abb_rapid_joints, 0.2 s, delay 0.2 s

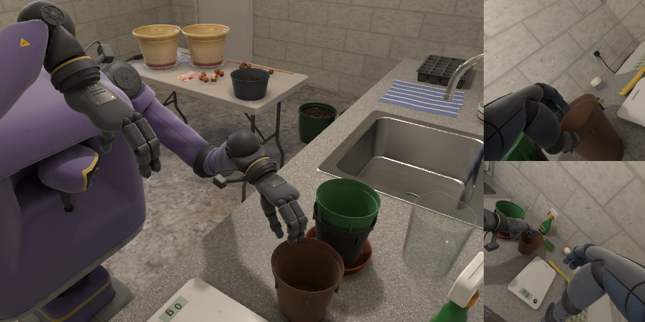R joints 113 8 -65 104 75 -116 87, 414 6 341, 0 0 -100, 100 0 0, 83, tips 17 -11 104, 26 92 107, 7 92 107. L joints 39 24 -19 111 28 -65 11, 603 188 142, 47 -18 -86, -81 30 -51, 36, tips 17 -14 105, 26 -66 107, 7 -66 107. Torso joints 355. Camera 835 -276 634, -49 68 -54, 81 58 -1
T_ROB_R: MoveAbsJ [112.8,8.2,-64.5,103.6,74.6,-115.5,87.5], vmax, fine, tool0;
T_ROB_R: g_MoveTo 82.6;
T_ROB_R: Set_thumb [16.7,-10.7,104.2];
T_ROB_R: Set_index [26.3,91.7,106.6];
T_ROB_R: Set_middle [7.2,91.7,106.6];
T_ROB_L: MoveAbsJ [39.3,24.4,-18.6,110.5,28.4,-64.8,11.1], vmax, fine, tool0;
T_ROB_L: g_MoveTo 36.0;
T_ROB_L: Set_thumb [16.6,-14.4,105.5];
T_ROB_L: Set_index [26.3,-66.0,106.6];
T_ROB_L: Set_middle [7.2,-66.0,106.6];
Set_torso [354.7];

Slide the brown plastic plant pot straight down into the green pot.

T_ROB_L: MoveAbsJ [35.4,24.3,-19.0,109.2,27.0,-60.0,10.2], vmax, fine, tool0;
T_ROB_L: g_MoveTo 23.6;
T_ROB_L: Set_thumb [16.7,-19.6,105.4];
T_ROB_L: Set_index [26.3,-58.3,106.6];
T_ROB_L: Set_middle [7.2,-58.3,106.6];
